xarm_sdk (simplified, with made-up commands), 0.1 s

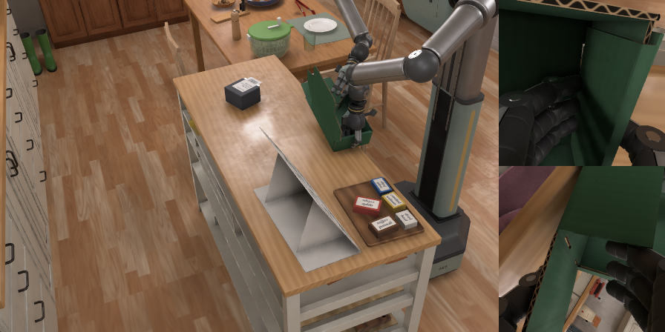R 398 -119 93, 74 53 -42, 5 58 81, 47, tips 0 -34 145, 23 31 147, 0 31 147, -23 31 147. L 456 116 24, 7 -1 -100, 0 100 -1, 4, tips 0 14 145, 23 -7 145, 0 -8 145, -23 -9 145. Base. Camera 1317 1542 1259, -23 -74 -63, -93 35 -7
right.set_servo_cartesian([398.2, -118.6, 92.9, 117.4, 23.9, 137.2])
right.set_gripper_position(316)
right.move_thumb(0.0, -33.6, 144.9)
right.move_index(23.0, 30.7, 146.7)
right.move_middle(0.0, 31.0, 146.7)
right.move_ring(-23.0, 30.8, 146.5)
left.set_servo_cartesian([455.6, 115.7, 24.0, -179.5, 4.0, 180.0])
left.set_gripper_position(26)
left.move_thumb(0.0, 13.8, 144.8)
left.move_index(23.0, -7.1, 145.0)
left.move_middle(0.0, -7.8, 144.8)
left.move_ring(-23.0, -8.8, 145.3)
base.move(0.0, 0.0, 0.0)

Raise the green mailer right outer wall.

right.set_servo_cartesian([385.7, -142.0, 80.6, 116.2, 17.7, 133.9])
right.set_gripper_position(304)
right.move_thumb(0.0, -32.3, 144.7)
right.move_index(23.0, 30.2, 146.5)
right.move_middle(0.0, 31.3, 146.6)
right.move_ring(-23.0, 30.2, 146.1)
left.set_servo_cartesian([455.5, 115.5, 23.1, -179.9, 4.0, 180.1])
left.set_gripper_position(0)
left.move_thumb(0.0, -14.2, 128.6)
left.move_index(23.0, 3.5, 140.1)
left.move_middle(0.0, 5.6, 139.8)
left.move_ring(-23.0, 2.4, 140.3)
base.move(0.1, 0.0, 0.0)
